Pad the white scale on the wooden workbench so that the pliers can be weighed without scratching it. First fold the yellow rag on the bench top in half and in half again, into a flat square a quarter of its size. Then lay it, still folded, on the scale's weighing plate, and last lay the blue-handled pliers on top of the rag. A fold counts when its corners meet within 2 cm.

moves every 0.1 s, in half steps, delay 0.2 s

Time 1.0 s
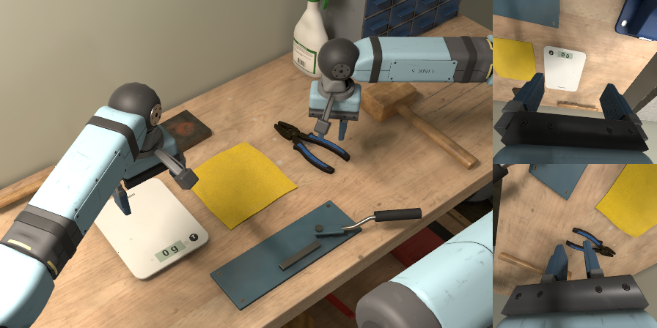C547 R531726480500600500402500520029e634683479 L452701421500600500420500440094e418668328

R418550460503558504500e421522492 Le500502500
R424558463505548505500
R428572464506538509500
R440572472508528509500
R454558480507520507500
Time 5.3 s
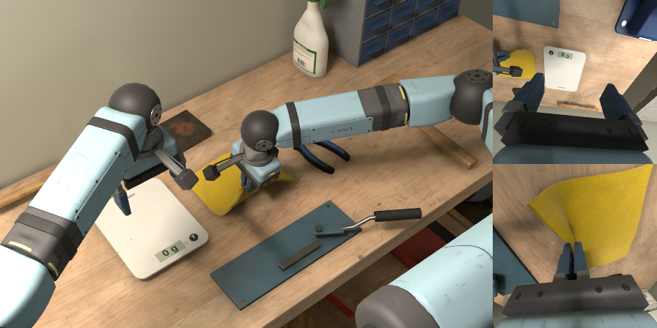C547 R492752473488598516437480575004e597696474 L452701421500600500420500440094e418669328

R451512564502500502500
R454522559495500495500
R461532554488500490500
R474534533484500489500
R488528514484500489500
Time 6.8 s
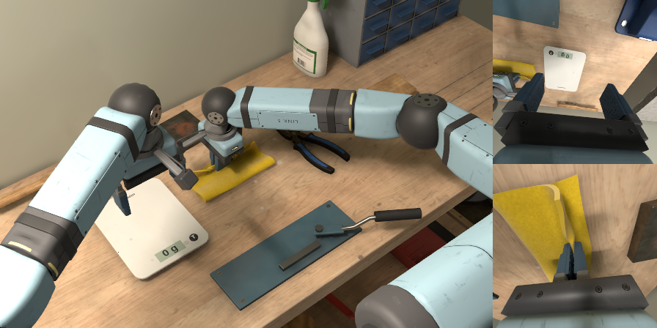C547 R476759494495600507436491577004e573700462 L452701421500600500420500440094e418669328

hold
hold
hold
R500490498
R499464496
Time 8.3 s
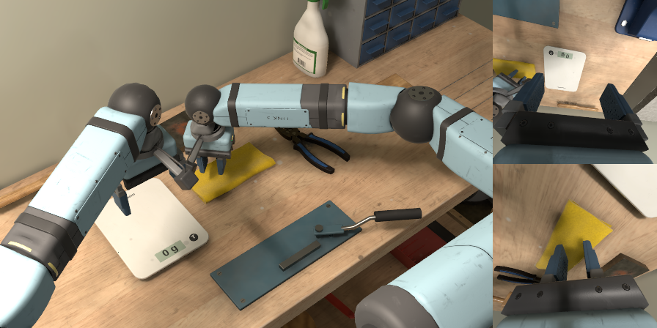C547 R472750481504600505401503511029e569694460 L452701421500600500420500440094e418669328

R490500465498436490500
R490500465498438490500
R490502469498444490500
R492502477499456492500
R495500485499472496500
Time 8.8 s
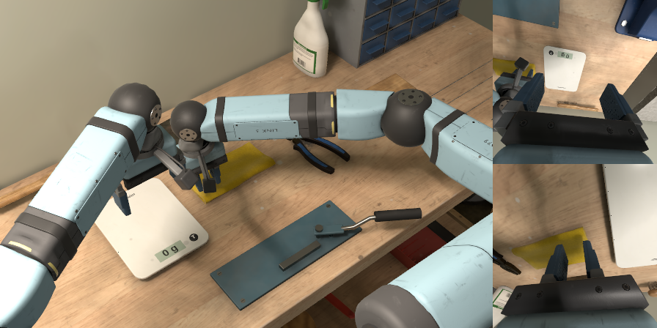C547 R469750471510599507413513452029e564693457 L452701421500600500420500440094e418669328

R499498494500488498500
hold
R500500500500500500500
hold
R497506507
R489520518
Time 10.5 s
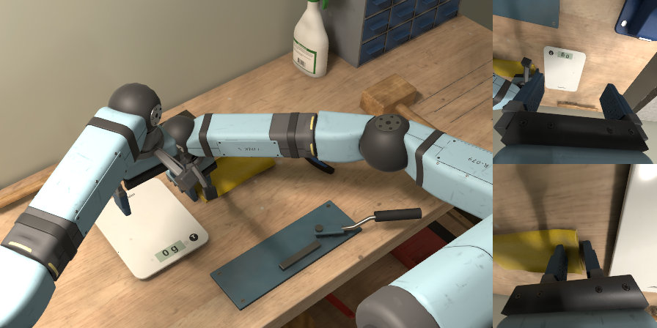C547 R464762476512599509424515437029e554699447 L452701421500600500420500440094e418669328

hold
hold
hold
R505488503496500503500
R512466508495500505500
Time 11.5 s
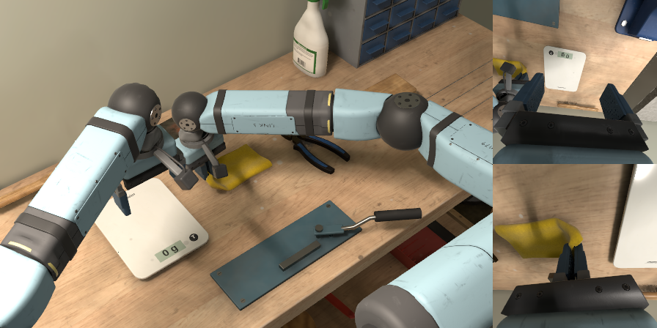C547 R469749480505600505423507436005e562694455 L452701421500600500420500440094e418669328

R550482542482500522500
R550496540480500524500
R548506538478500524500
R545518537478500524500
R541526535480500526500
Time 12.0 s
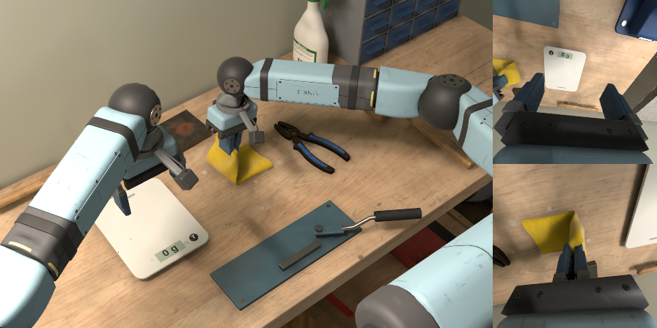C547 R482744491486598489424482437005e583694468 L452701421500600500420500440094e418669328

R538536532482500524500
R533544526485500519500
R521546516492500512500
R512540508497500505500
R502522502
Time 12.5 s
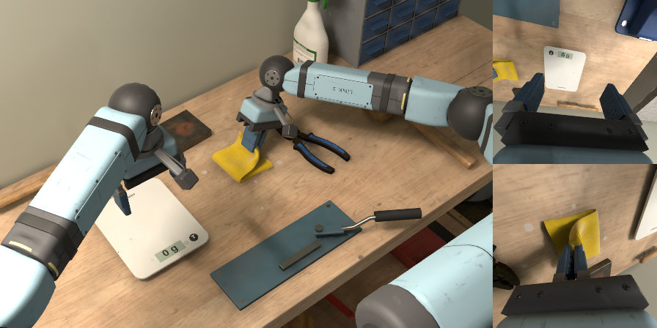C547 R493753499466590473431457442005e600705473 L452701421500600500420500440094e418669328

R500508500
hold
hold
R500500500500500500529
hold
hold
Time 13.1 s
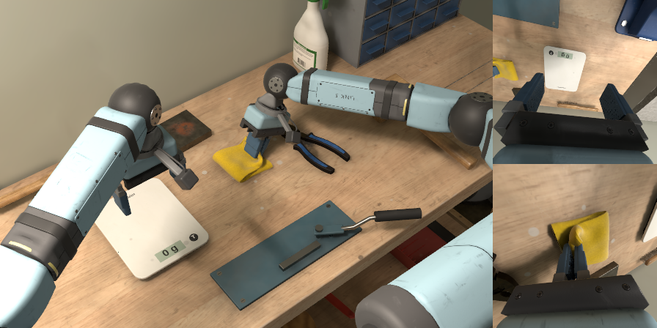C547 R494757500466590472431456442005e601708473 L452701421500600500420500440094e418669328

hold
R502496502
R514482508500500498500
R522468510503500493500
R520466496517500481500
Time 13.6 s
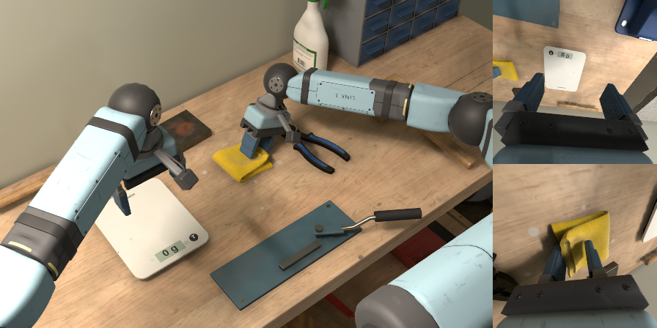C547 R494757500466590472431456442034e601708473 L452701421500600500420500440094e418669328

R511472480527500469500
R503484483518500476500
hold
hold
R500500502500500500500
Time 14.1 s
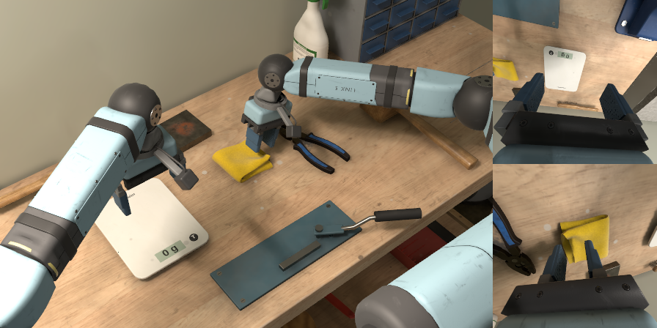C547 R498750498482597485425477438034e601700474 L452701421500600500420500440094e418669328

hold
hold
R500500498
hold
hold
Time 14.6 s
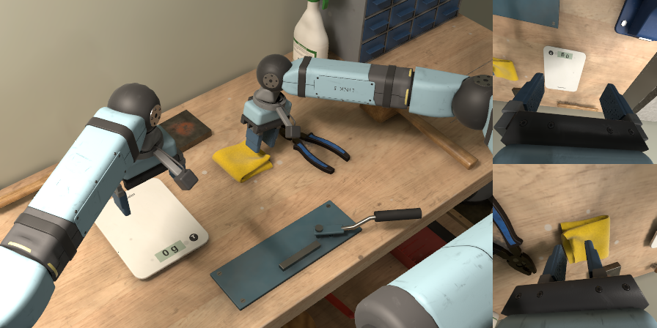C547 R498750498482597485425477438034e601699474 L452701421500600500420500440094e418669328

hold
R495516505500500498509
R494534509502500498500
R492540510
R493536507
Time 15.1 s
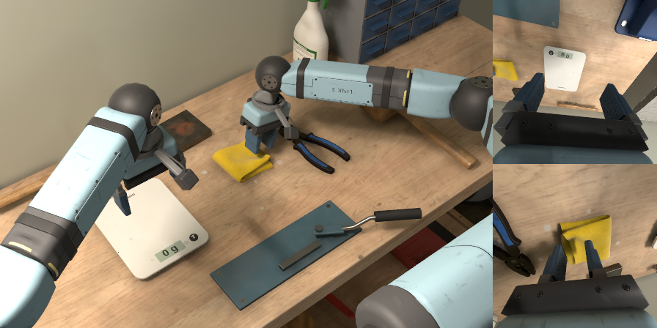C547 R497752499483597485425478438034e600700474 L452701421500600500420500440094e418669328

R494532501
R496526499502500498500
R498514498
R500506498500500500500
hold
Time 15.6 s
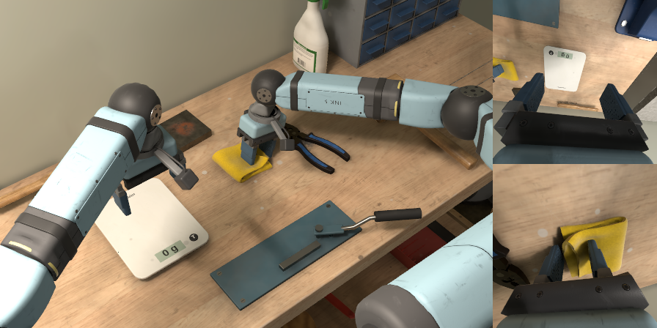C547 R495761500484598486425479438043e596704472 L452701421500600500420500440094e418669328

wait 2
R498506498
hold
R500506498
R500508500
hold
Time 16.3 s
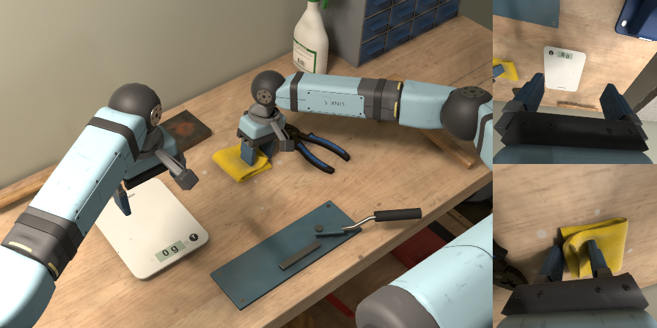C547 R495761500484598486425479438043e596704472 L452701421500600500420500440094e418669328

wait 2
R500506498500500500460
R500506498500500500460
R500508500500500498460
R500508500500500498461
R502510502
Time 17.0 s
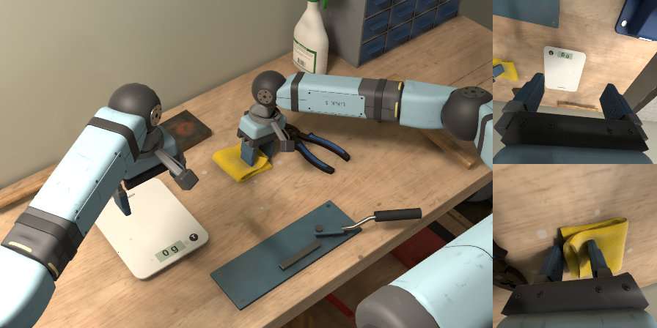C547 R495761500483598486425478438039e596704472 L452701421500600500420500440094e418669328

hold
hold
hold
R498488498 L494500491
R490462492 L488498478
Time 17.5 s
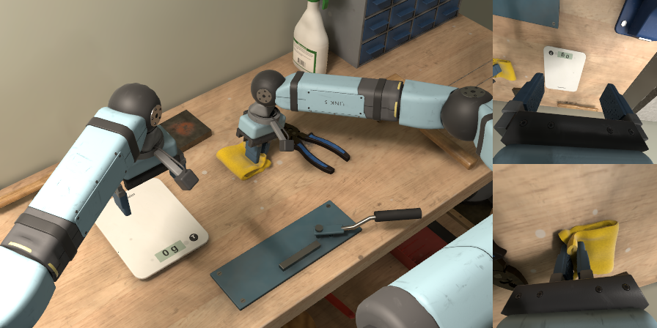C547 R495760500483598486425478438010e596704472 L452701421500600500420500440094e418669328

R471442477498500502500 L479494461
R454432460497500505500 L474492444
R440440450495502507500 L470490434e480498435
R431452445493504507500 L467490433e481498428
R429466444493504507500 L468492437e484502432
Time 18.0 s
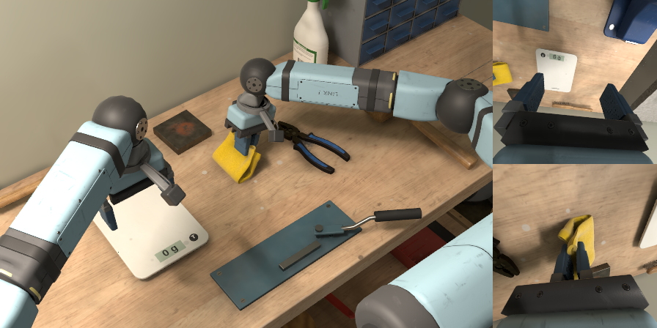C547 R487747493481597485425476438010e593699472 L447700411500600500420500440094e415670319

R426474440494502509500 L471492442e489498441
R424486439494502509500 L480494455
R423494437496502509500 L486496470
R422500439495502507500 L494498487
R422502439495502507500
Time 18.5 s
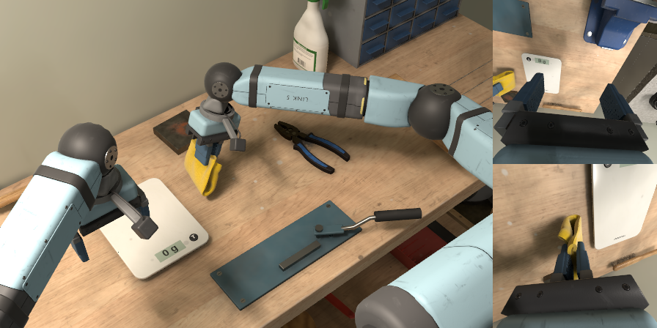C547 R467740477474594479425467442010e578697466 L440698395500600500420500440094e411669302

R423502437496504509500
R423502437496504509500
R424504439495502507500
R426508440495502505500
R440520448
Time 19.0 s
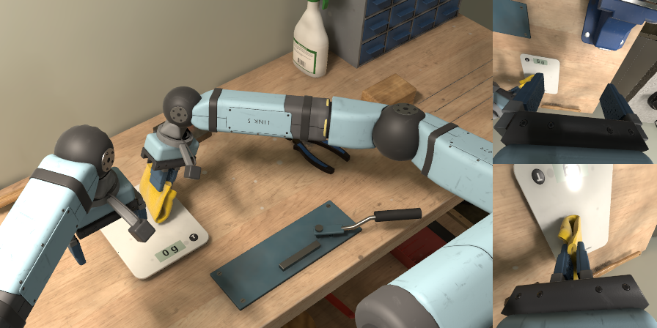C547 R445740459467591476426459446010e560698453 L440697394500600500420500440094e410669300

R459532465500500502500
R493538493
R523540516
R533534526
R533528525
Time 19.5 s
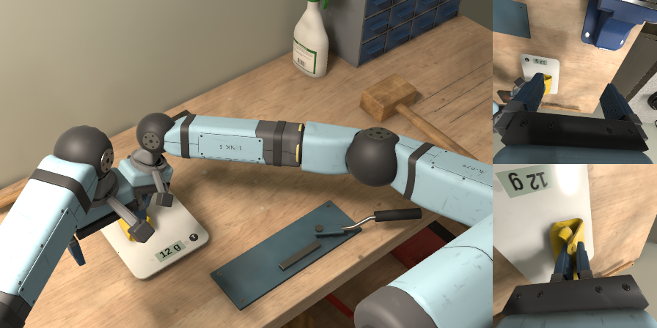C547 R435748450466591475427458447010e548700440 L439698394500600500420500440094e410669300

R530524519
R526522518
R514516512 L500502500
hold
R500510502
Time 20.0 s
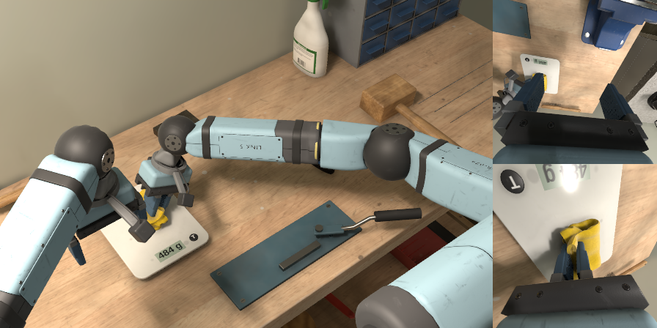C547 R443754456465590474427456447010e557706448 L440697394500600500420500440094e410669300

hold
hold
hold
L498500502
L496500503
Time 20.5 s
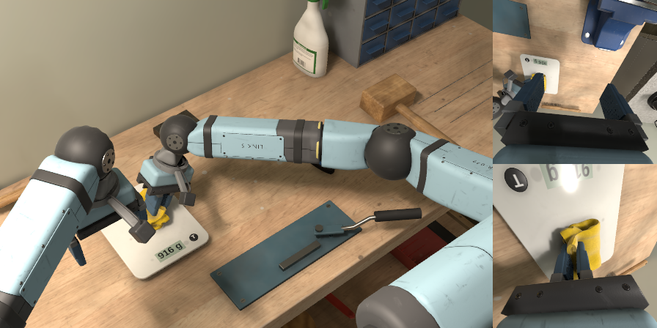C547 R443754456465590474428456447010e557706449 L440698394500600500420500440094e410670300

hold
L498502502
hold
hold
R498502502500500500500
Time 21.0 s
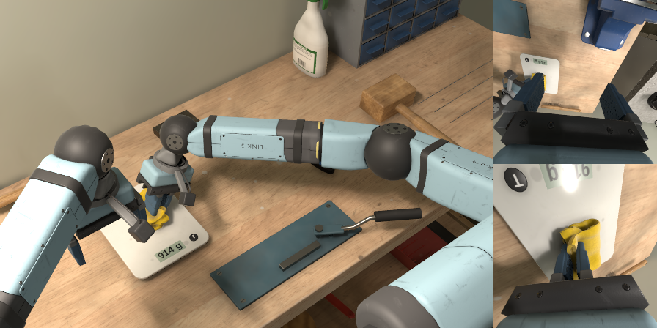C547 R443754456465590474428456447010e557706449 L439698394500600500420500440094e410670300

hold
hold
R500506500
hold
R500502500500500500500
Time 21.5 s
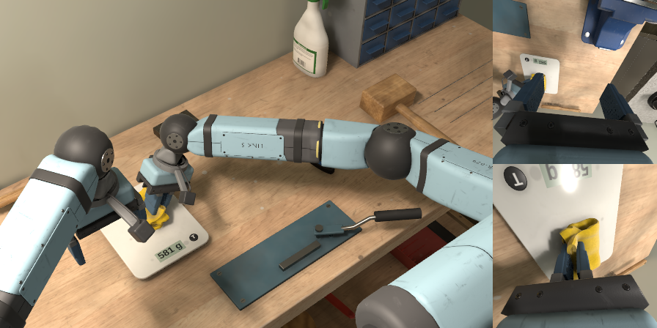C547 R443753456464590474428456447010e557706449 L439698394500600500420500440094e410670300

hold
hold
hold
R498504500500500498533
hold
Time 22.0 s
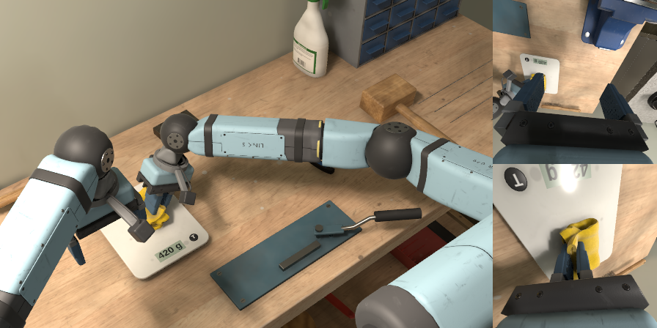C547 R443753456464590474428455447010e558706449 L439698394500600500420500440094e410670300

R500502500
hold
R500500500
R509496506502500498500
R521492513
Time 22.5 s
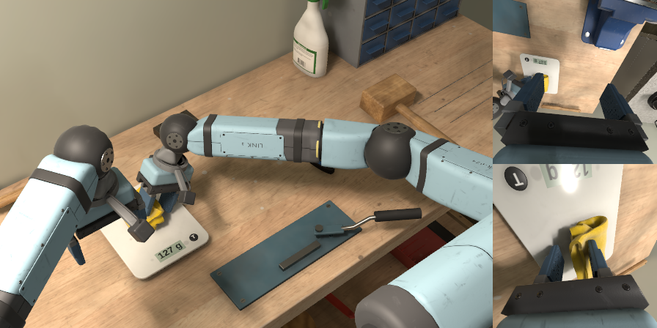C547 R443753456465590474428456447043e557706449 L439698394500600500420500440094e410670300

R526482511507502493500
R529470505513502483500
R523466494516500477500
R518472487518500474500
R510484490511500484500
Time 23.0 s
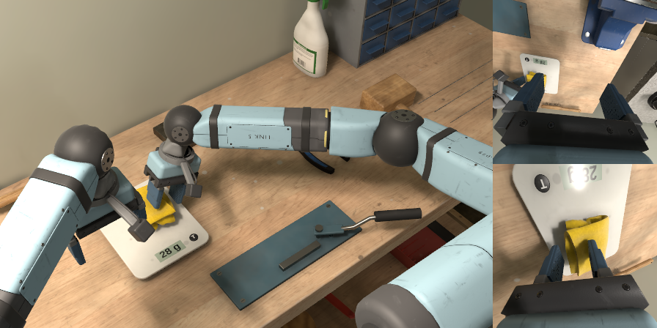C547 R450748458475595482423469444043e560700453 L439698394500600500420500440094e410670300

R504494499505500493500
hold
hold
hold
hold
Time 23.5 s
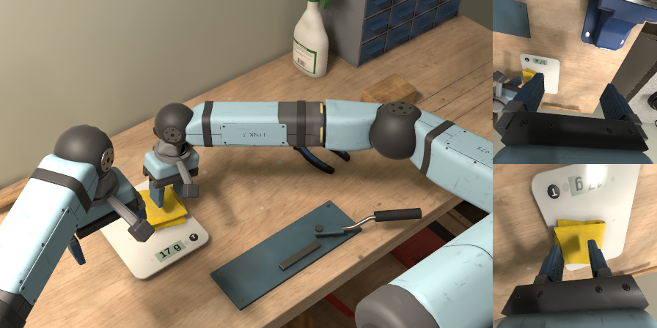C547 R451745457483598488421479443043e558696452 L439698395500600500420500440094e410670300

R500502500
hold
hold
hold
R525498516505498493540
R551496535511496484540
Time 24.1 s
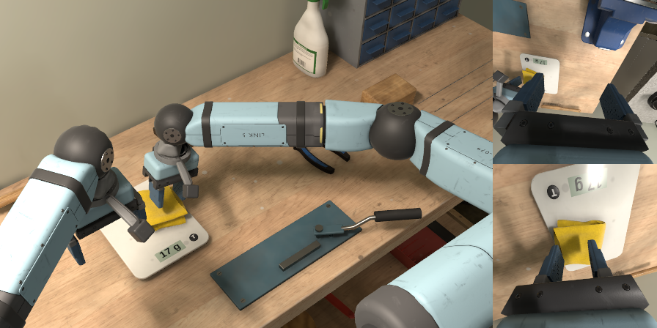C547 R451745457483598488421479443043e558696452 L439698394500600500420500440094e410670300

R573492556516496477540
R589492567518496474522
R596494572511496484500
R596496572503494495500
R596498572500492500500
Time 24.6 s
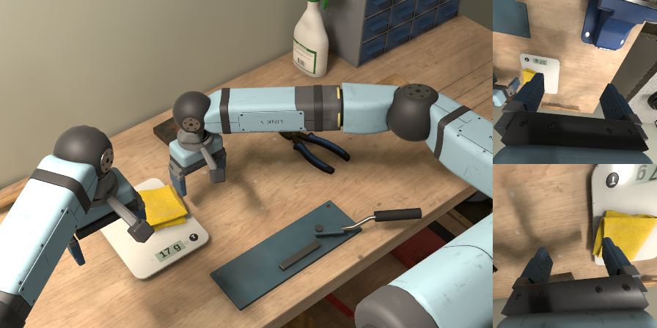C547 R469744470500600500421500439090e567692459 L439698394500600500420500440094e410670300

R596500572500492500500
R594498572502492500500
R594498572502492502500
R594500570503492504500
R592504571505492503500
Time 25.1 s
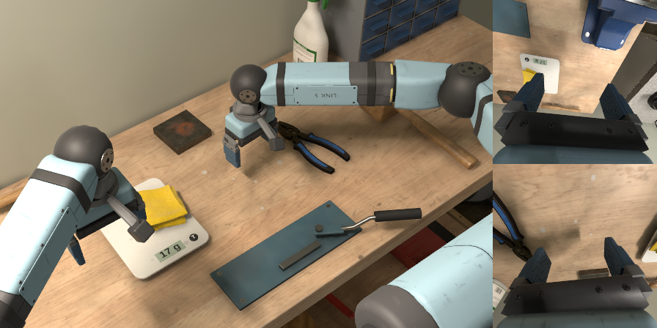C547 R495743490500600502426501433090e592690472 L439698394500600500420500440094e410670300

R590514569
R585526564502498500500
R568532553
R550528538
R526516518500500500500
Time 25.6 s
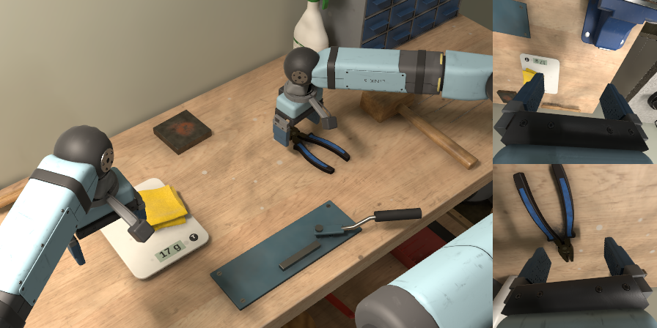C547 R520747508497600504429501429090e616691478 L439698394500600500420500440094e410670300

R507506505
hold
hold
R504516499
R508532499
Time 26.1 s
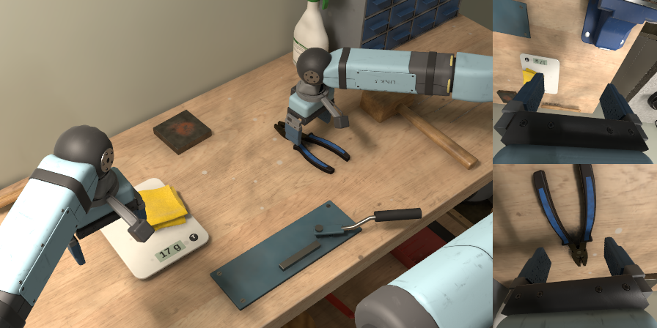C547 R525751512497600504429501429090e621693478 L439698394500600500420500440094e410670300

R508538497
R506536497
R504534499
R502526500
R500514500
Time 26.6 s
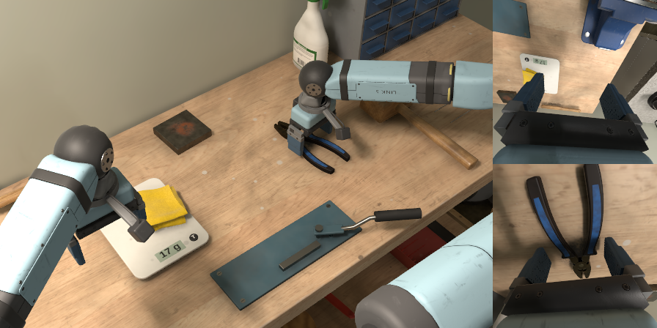C547 R527759512497600504429501429090e622696478 L439698394500600500420500440094e410670300

hold
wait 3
R500502500500500500460
R500502500500500500460
R500500500500500500460
R500500500500500500460
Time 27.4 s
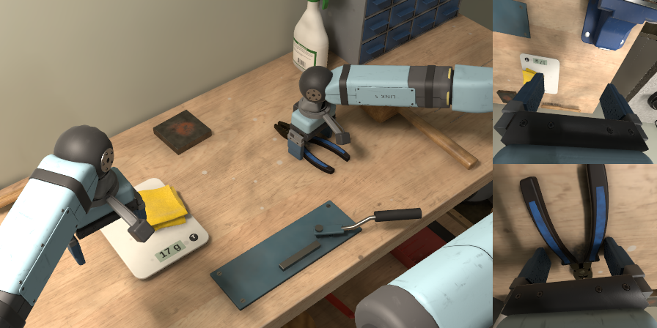C547 R527762512497600504429501429090e621698478 L439698394500600500420500440094e410670300

R500500500500500500490
R500500500500500500490
R500500500500500500490
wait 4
R496472499
R491442494
R479416485
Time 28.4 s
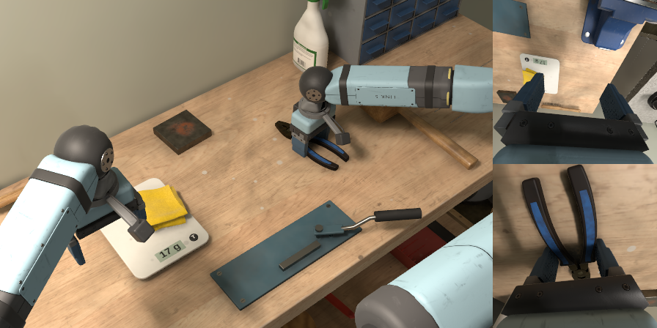C547 R527762511497600504429501429063e621698478 L439698394500600500420500440094e410670300

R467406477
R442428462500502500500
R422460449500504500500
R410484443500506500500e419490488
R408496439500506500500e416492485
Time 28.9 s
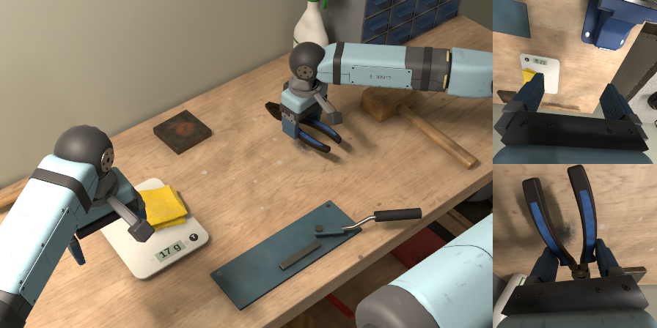C547 R518743506497600504429501430063e616690478 L439698394500600500420500440094e410670300

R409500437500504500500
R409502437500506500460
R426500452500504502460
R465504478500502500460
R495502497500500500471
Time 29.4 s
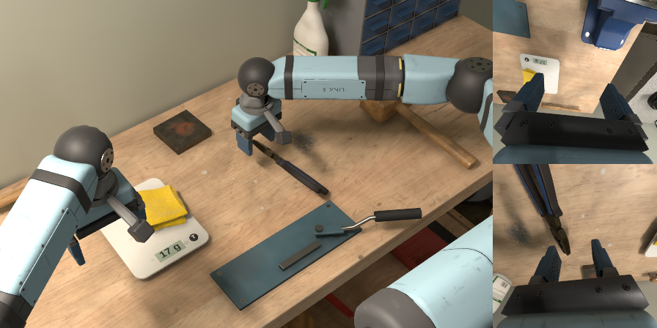C547 R493741489498600504425501434051e593689473 L439698394500600500420500440094e411670300

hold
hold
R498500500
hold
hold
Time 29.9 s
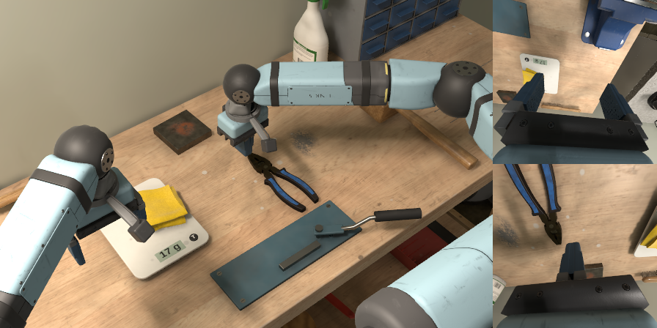C547 R489741486498600504425501434000e589689471 L439698394500600500420500440094e410670300

R526506497498502498540
R552512493495502497540
R566520492493502497540
R566526492493502497540
R556536494496502499540
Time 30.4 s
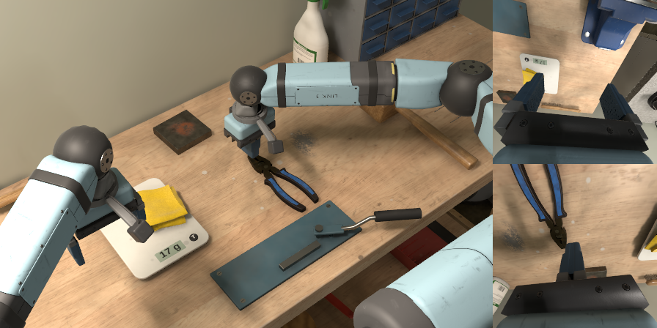C547 R494742486499600503424501435002e594690473 L439698394500600500420500440094e411670300

R544538494498500500540
R524524496500500500527
R508506499
hold
R500500500
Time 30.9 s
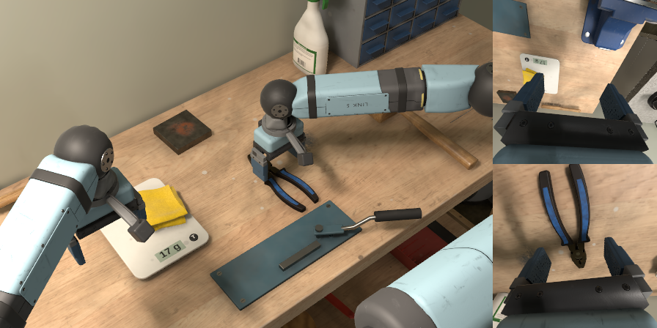C547 R507751484499600500423500436090e607694477 L439698395500600500420500440094e410670300

L501502504500500500460
L506512519500502500460
L511526539500502500460
L517544562500504500460
L523554581500506500460
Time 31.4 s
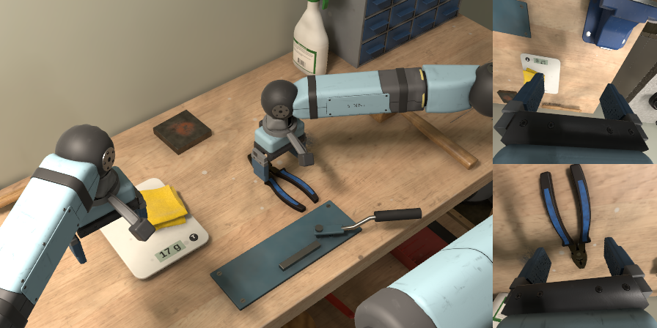C547 R508750484500600500423500436090e607694477 L440699396500600500420500440093e411671302

L527560591500506500460
L527562593500506500469e526516589
L525562593500506502500
R500500500 L525560595502506502500
L527562595502506500500
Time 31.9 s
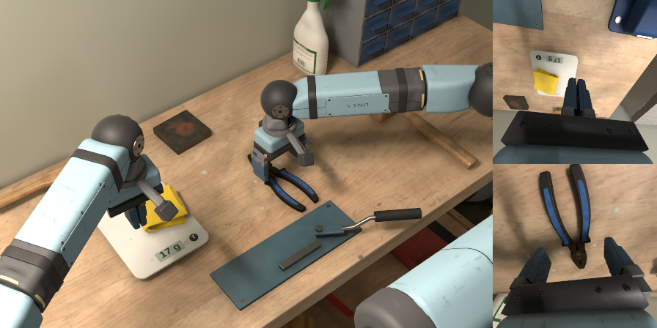C547 R507751484500600500423500436090e607694477 L446714418500600499417500444000e415676323

L527564593502506500500
L527562595502506500500
L528556597e558524587
L528554599502502502500e569518587
L527552595
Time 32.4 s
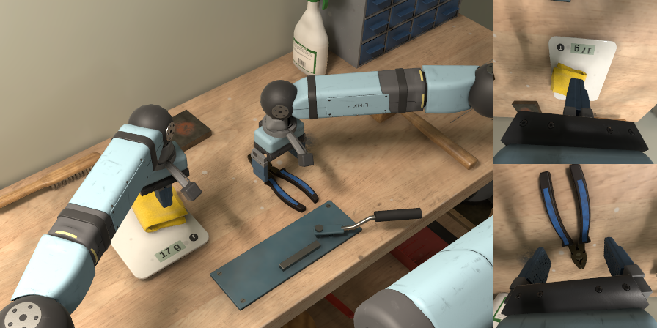C547 R507751484500600500423500436090e607694477 L453731444501600499414500449000e427684348

L522550575
L514548556
L508548535
L505550517
L501550506
